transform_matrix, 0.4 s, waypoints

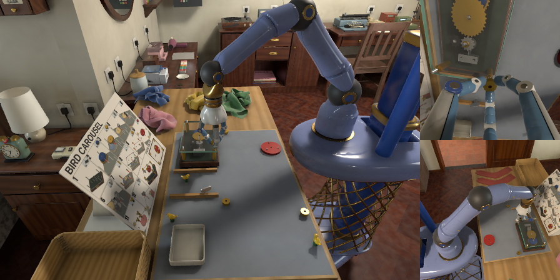R 543 117 115, 0 0 -100, -94 35 0, 19, tips 0 -16 146, 15 9 146, -16 9 146. Base. Camera 556 849 648, 0 -81 -58, -100 2 -3
matrix: -0.353 -0.936 0.000 0.543 -0.936 0.353 -0.002 0.117 0.002 0.000 -1.000 0.115; gripper: 0.019; thumb: 0.000 -0.016 0.146; index: 0.015 0.009 0.146; middle: -0.016 0.009 0.146
base: 0.000 0.000 0.000

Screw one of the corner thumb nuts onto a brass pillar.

matrix: -0.354 -0.935 0.000 0.543 -0.935 0.354 -0.002 0.117 0.002 0.000 -1.000 0.105; gripper: 0.004; thumb: 0.000 -0.006 0.141; index: 0.001 0.001 0.139; middle: -0.002 0.002 0.139
